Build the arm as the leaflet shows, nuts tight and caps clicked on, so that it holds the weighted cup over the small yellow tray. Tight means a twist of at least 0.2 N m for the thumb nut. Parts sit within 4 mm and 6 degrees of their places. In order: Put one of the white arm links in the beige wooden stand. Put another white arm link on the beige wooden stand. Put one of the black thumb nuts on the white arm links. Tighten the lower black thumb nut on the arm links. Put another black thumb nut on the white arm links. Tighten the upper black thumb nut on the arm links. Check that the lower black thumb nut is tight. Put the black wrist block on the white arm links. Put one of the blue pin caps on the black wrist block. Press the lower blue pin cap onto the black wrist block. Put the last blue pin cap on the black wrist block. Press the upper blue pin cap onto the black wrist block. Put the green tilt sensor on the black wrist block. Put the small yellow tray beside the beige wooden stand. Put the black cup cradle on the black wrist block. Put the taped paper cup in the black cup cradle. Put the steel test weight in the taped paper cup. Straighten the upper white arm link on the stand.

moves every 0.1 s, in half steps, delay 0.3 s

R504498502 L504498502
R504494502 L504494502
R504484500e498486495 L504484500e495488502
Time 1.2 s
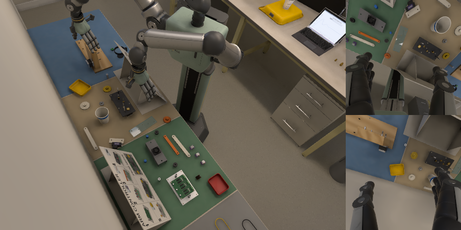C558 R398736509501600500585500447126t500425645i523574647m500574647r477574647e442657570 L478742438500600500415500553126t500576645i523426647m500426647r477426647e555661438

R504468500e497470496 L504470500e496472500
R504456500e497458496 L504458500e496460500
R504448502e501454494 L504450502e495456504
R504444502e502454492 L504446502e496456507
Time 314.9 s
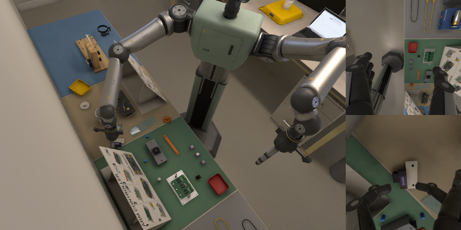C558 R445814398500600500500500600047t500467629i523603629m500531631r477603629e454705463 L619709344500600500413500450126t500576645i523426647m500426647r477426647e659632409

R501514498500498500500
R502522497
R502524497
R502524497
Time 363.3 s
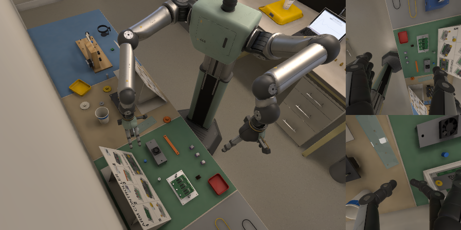C558 R470795403500600500539499408028t500476645i523602629m500522646r477603629e465696474 L591709350500600499406500466126t500576645i523426647m500426647r477426647e640632406

B510505528
hold
hold
hold
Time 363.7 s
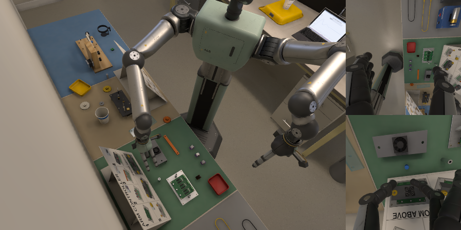C558 R490796375500600501552501415028t500476645i523602629m500522646r477603629e473696446 L618710341499600500412500452126t500576645i523426647m500426647r477426647e658632406

hold
hold
hold
hold
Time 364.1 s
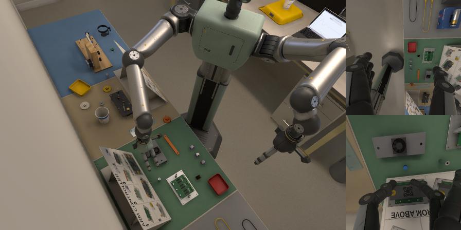C558 R489795377500600500553500415028t500476645i523602629m500522646r477603629e473696443 L617708344500600499412499452126t500576645i523426647m500426647r477426647e660631407

hold
hold
hold
R500540500500498500500
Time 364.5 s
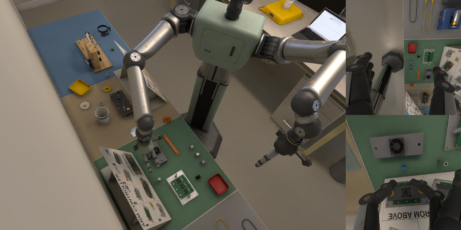C558 R490796375500600500553500415028t500476645i523602629m500522646r477603629e474696443 L619710342500600500413500452126t500576645i523426647m500426647r477426647e659632406

R502578497500496500500
R503576500
R500550500
R499524504
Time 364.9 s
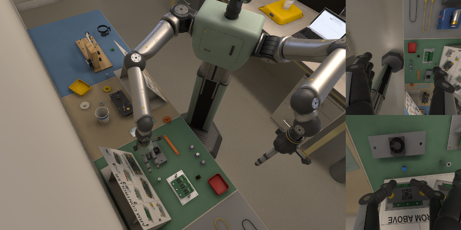C558 R490801376500600500553500415028t500476645i523602629m500522646r477603629e475698442 L618709343500600499412499452126t500576645i523426647m500426647r477426647e659632406

R500506507
hold
hold
R499506502
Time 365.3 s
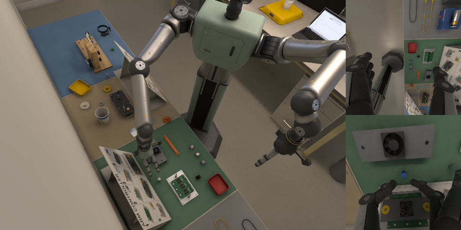C558 R490811375500600500554500416028t500476645i523602629m500522646r477603629e479705441 L618709342500600500412500452126t500576645i523426647m500426647r477426647e659632406

R500516500
R500524503
R502528504
R500528503
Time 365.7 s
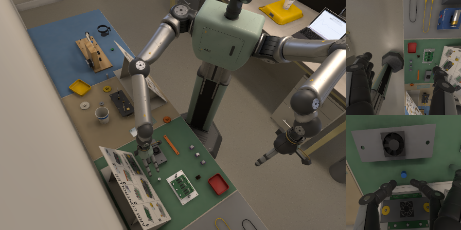C558 R490812375500600500554500416028t500476645i523602629m500522646r477603629e479706441 L618709342500600500412499452126t500576645i523426647m500426647r477426647e659632406

R500526503
R499520504
R499512504
R499506504
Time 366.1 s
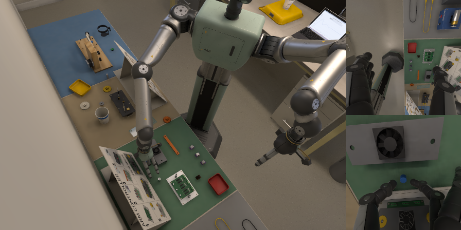C558 R490818375500600500554500416028t500476645i523602629m500522646r477603629e483710440 L618709342500600500412499452126t500576645i523426647m500426647r477426647e659632406

hold
hold
hold
hold
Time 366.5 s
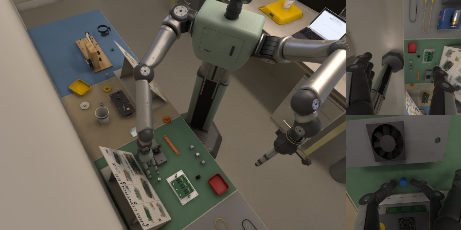C558 R490821375500600500554500416028t500476645i523602629m500522646r477603629e484712439 L618709342500600500412499452126t500576645i523426647m500426647r477426647e659632406

hold
hold
R498498506
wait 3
R502496501
R503496500
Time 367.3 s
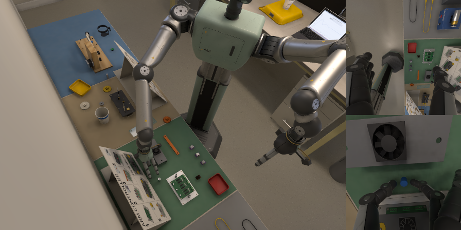C558 R490821375500600500554500416028t500476645i523602629m500522646r477603629e484712440 L618709342500600500412499452126t500576645i523426647m500426647r477426647e659632406

R503498500
hold
hold
R499498504
Rt500501500m500499500
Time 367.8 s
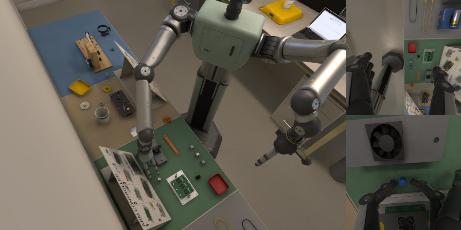C558 R490821374500600500554500416028t500476645i523602629m500522646r477603629e485712439 L618709342500600500412499452126t500576645i523426647m500426647r477426647e659632406

Rt500504500m500496500
hold
Rt500504500m500496500
Rt500504500m500496500
Rt500504500m500496500
Rt500504500m500496500
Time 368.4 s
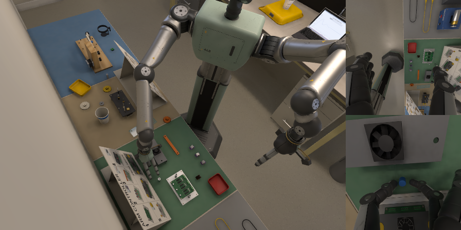C558 R490821374500600500554500416025t500478645i523602629m500520646r477603629e485712439 L618709342500600500412499452126t500576645i523426647m500426647r477426647e659632406

Rt500504500m500496500
Rt500504500m500496500
Rt500501500m500497499
Rt500505498i500496503m500490496r500498502
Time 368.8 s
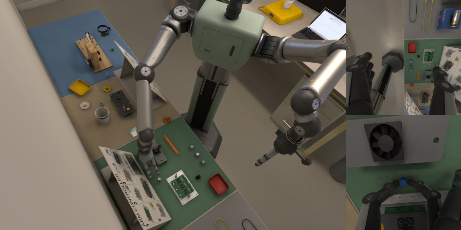C558 R490821374500600500554500416014t500483645i523602629m500515646r477603629e485712439 L618709342500600500412499452126t500576645i523426647m500426647r477426647e659632406

Rt500510496i500494505m500484493r500494505
Rt500512495i500494505m500482492r500492506
Rt500513495i500494505m500482492r500493506
Ri500494505m500482492r500494505
Rt500513495i500493505m500481492r500493505
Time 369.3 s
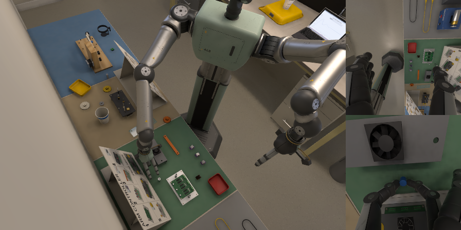C558 R490821374500600500554500416011t500484645i523600631m500513646r477602630e485712439 L618709342500600500412499452126t500576645i523426647m500426647r477426647e659632406

Ri500493504m500481491
R499494504t500513494i500494504m500480491
R499478504i500493504m500479490r500496502
R499458504t500514494i500493504r500496502
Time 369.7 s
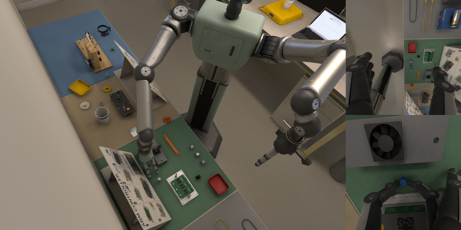C558 R490821374500600500554500416009t500486644i523593637m500513646r477592638e485712439 L618709342500600500412499452126t500576645i523426647m500426647r477426647e659632406

R499436504501500498500i500496502m500478490r500495503
R500414503i500497502r500495502e478446499
R499394504t500515493i500497501m500476488r500496502
R500382503e479428502
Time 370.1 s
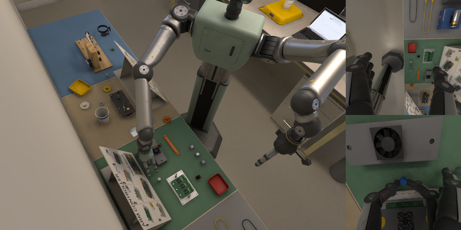C558 R490818374500600500554500416009t500486644i523586642m500513646r477587641e482709440 L618709342500600500412499452126t500576645i523426647m500426647r477426647e659632406

R500400503i500499500r500496502e490434500
R499428504i500498501r500497501e500444497
R499462504e504470495
Re506492495
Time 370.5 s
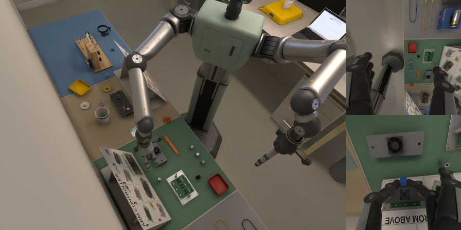C558 R490796374501600500554500416009t500486644i523580644m500513646r477581644e475696441 L618709342500600500412500452126t500576645i523426647m500426647r477426647e659632406

Le492500494
hold
hold
R501500506
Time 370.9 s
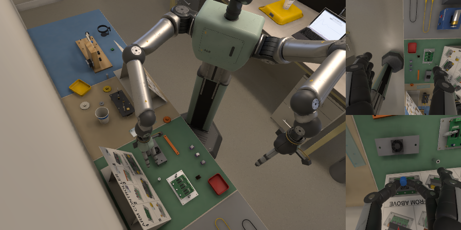C558 R490786374500600500554500416009t500486644i523578645m500513646r477578645e474688442 L618709342500600500413499452126t500576645i523426647m500426647r477426647e659633407

hold
R499492504e504502498 L499494504e492496494
R499480504e504488498 L499480504e492484494
R500466503e505472496 L499464504e491468496
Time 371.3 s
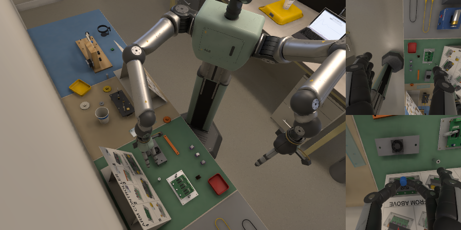C558 R490786374501600501554500416009t500486644i523578645m500513646r477578645e474687442 L618709342500600500412500452126t500576645i523426647m500426647r477426647e659632406

R500458503e506464495 L499456504e489462494
R501460506e506464495 L499460504e490462493
R499474504e506478495 L500476503e493476492
R500492503 L500492503
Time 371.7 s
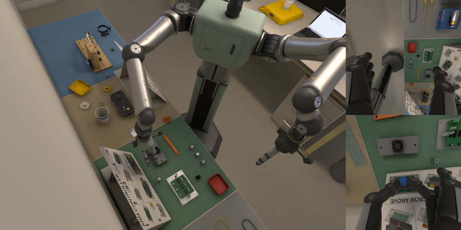C558 R490782374501600501554500416009t500486644i523578645m500513646r477578645e474684442 L618705342500600500412500452126t500576645i523426647m500426647r477426647e659628407

hold
hold
hold
R499496504
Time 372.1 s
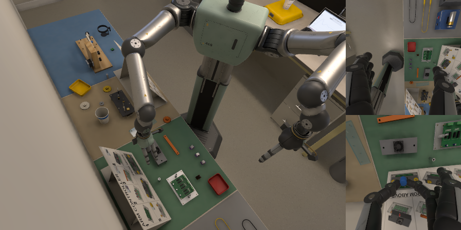C558 R490777375501600501554500416009t500486644i523578645m500513646r477578645e474678442 L618700343500600500412499452126t500576645i523426647m500426647r477426647e660622406

B500498498
B499493489
B498484475
B497475462
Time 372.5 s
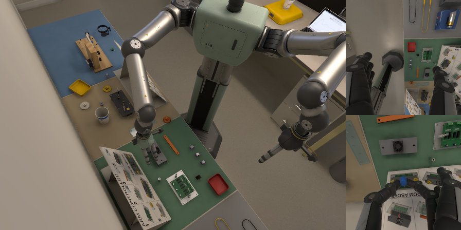C558 R490777374501600501554500416009t500486644i523578645m500513646r477578645e474678442 L618700342500600500412500452126t500576645i523426647m500426647r477426647e660622406

B496466450
B494459439
B493455433
B493452428
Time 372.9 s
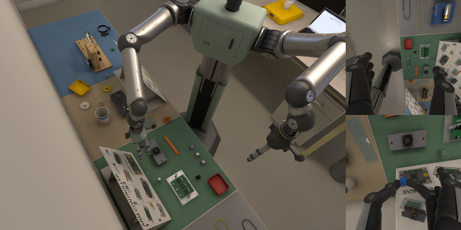C558 R478776383500600501549501413009t500486644i523578645m500513646r477578645e465678453 L604701343499600500410499457126t500576645i523426647m500426647r477426647e647622405

B492450425
B492452426
B492454430
B493457434
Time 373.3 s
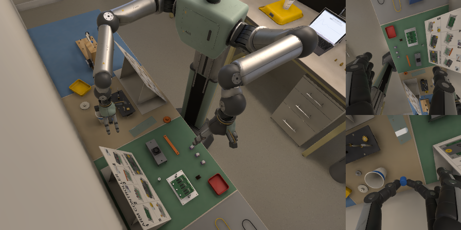C558 R437777419501600501530500405009t500486644i523578645m500513646r477578645e440678489 L552700354500600500403500477126t500576645i523426647m500426647r477426647e609622405

B494462443
B496470454
B498478466
B499487478
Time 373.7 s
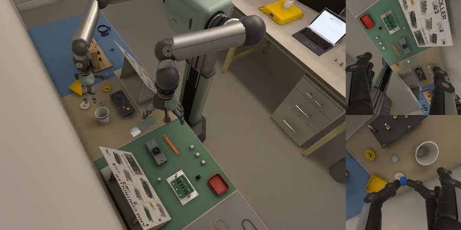C558 R408777458501600500512500401009t500486644i523578645m500513646r477578645e422678531 L509700373500600500400500495126t500576645i523426647m500426647r477426647e571622414

hold
hold
hold
hold
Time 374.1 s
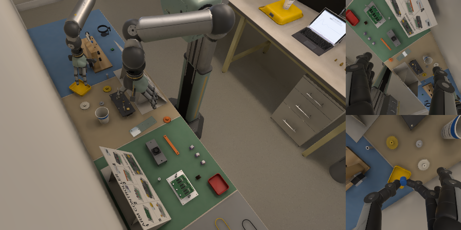C558 R392777490501600500498500400009t500486644i523578645m500513646r477578645e417678554 L481699393500600499400500509126t500576645i523426647m500426647r477426647e552622421

hold
hold
hold
hold
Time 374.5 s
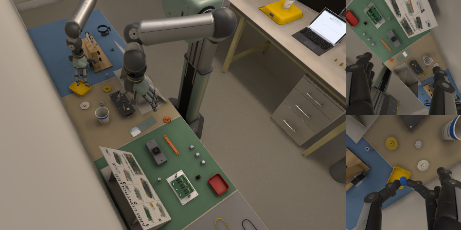C558 R394776488501600500498500400009t500486644i523578645m500513646r477578645e417678554 L482700390499600500400499508126t500576645i523426647m500426647r477426647e552622421

hold
hold
R477502519471504479500
R450508542442508457500
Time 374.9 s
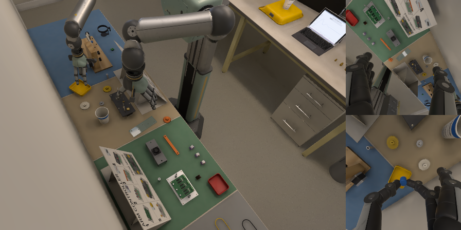C558 R393777489501600500498500400009t500486644i523578645m500513646r477578645e417678554 L481700392500600500400500509126t500576645i523426647m500426647r477426647e551622421

R439508565426512454500
R450504572422514460500
R464494580418516468500
R478480581417518478500
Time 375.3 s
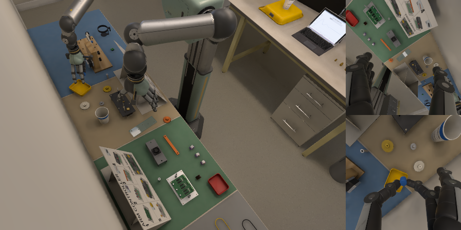C558 R390777490511598486495487401009t500486644i523578645m500513646r477578645e414683567 L482700390499600500400499508126t500576645i523426647m500426647r477426647e552622421

R490468584425520486500
R498458582430520491500e554550627
R504458582438520495500
R508464580448520497500
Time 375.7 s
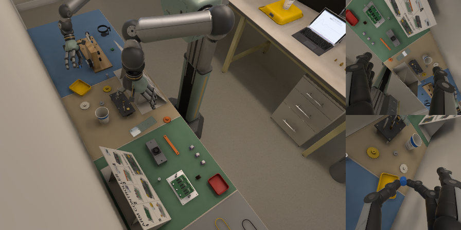C558 R380776506531563429474434430009t500486644i523578645m500513646r477578645e416698602 L481700392500600500400500509126t500576645i523426647m500426647r477426647e552622421

R510466577454522500500
R514470575458522500500
R520476577466524502500
R522482575470528503500
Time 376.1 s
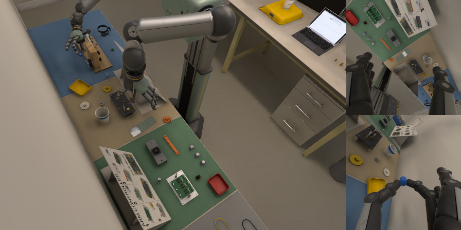C558 R380768520522529407464414465009t500486644i523578645m500513646r477578645e428707627 L482700391499600500400499508126t500576645i523426647m500426647r477426647e551622421

R524486577474532505500
R526498583480536505500
R528508587486542505500
R529522594492550508500
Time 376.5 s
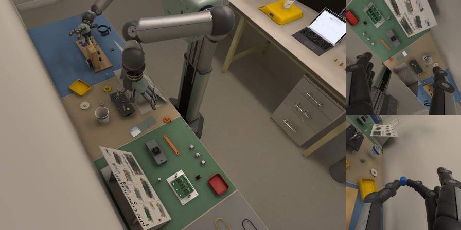C558 R382762536505503400461408495009t500486644i523578645m500513646r477578645e442712642 L481700391500600500400500509126t500576645i523426647m500426647r477426647e551622421

R531536600498558510500
R531550602506562508500e543504524
R531560602512564507500
R527566597518564507500
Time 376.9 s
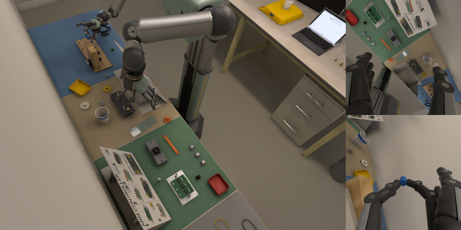C558 R387762554477490403467407517009t500486644i523578645m500513646r477578645e454711652 L481700391500600500400500509126t500576645i523426647m500426647r477426647e551623421

R527570593522564507500
R513556569520552507500
R491534528512532503500
R478514501506514500500
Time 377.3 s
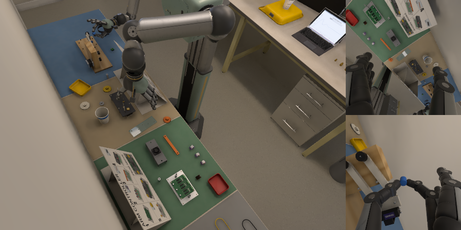C558 R392776578433495426483404521009t500486644i523578645m500513646r477578645e464712656 L481700391500600500400500509126t500576645i523426647m500426647r477426647e551622421

hold
R498500498
R504498500
hold
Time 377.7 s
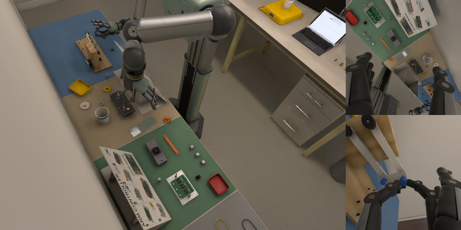C558 R391784587417500445491402515009t500486644i523578645m500513646r477578645e470719656 L482700391499600500400500508126t500576645i523426647m500426647r477426647e551622421

hold
R492498498
R480500495
R476502495498498498500
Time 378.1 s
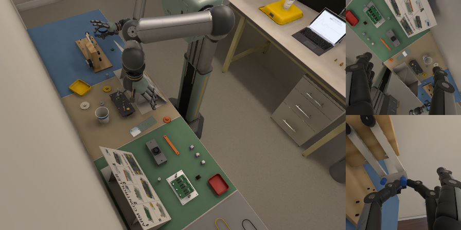C558 R390784587416500445490402515009t500486644i523578645m500513646r477578645e470719656 L481700391500600500400500509126t500576645i523426647m500426647r477426647e551622421

R478500497
R488498499
R498498500
hold
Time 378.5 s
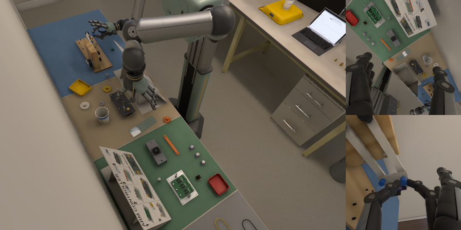C558 R387784586417500445490402515009t500486644i523578645m500513646r477578645e469720655 L481700391500600500400500509126t500576645i523426647m500426647r477426647e551622421

hold
hold
hold
R502498498
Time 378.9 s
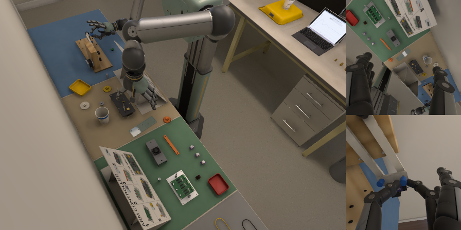C558 R384785586417500444489402515009t500486644i523578645m500513646r477578645e468720654 L481700391500600500400500509126t500576645i523426647m500426647r477426647e551622421

hold
hold
hold
R502498498
R500498498
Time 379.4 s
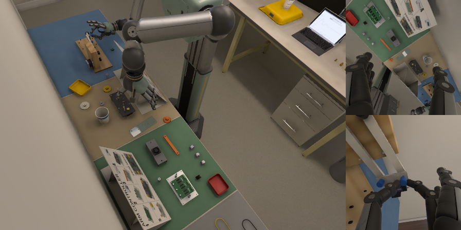C558 R384785586417500444489402515009t500486644i523578645m500513646r477578645e468720654 L481700391500600500400500509126t500576645i523426647m500426647r477426647e551622421

R498498498
R498498498
R498498498
R498498498
R498498496
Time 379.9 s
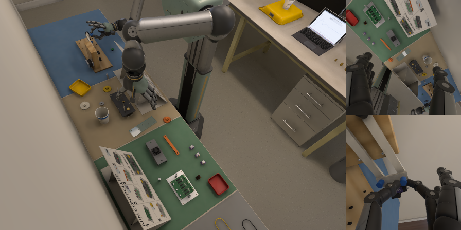C558 R384785585417500444489402515009t500486644i523578645m500513646r477578645e468720654 L481700391500600500400500509126t500576645i523426647m500426647r477426647e551622421

R496498496
R496498496
R496498496
R498498496
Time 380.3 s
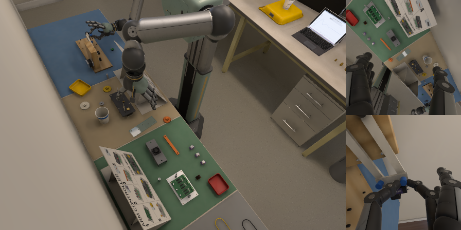C558 R383785585417500444489402515009t500486644i523578645m500513646r477578645e468721654 L481700391500600500400500509126t500576645i523426647m500426647r477426647e551622421

R500498498
hold
hold
Rt500508497m500488495
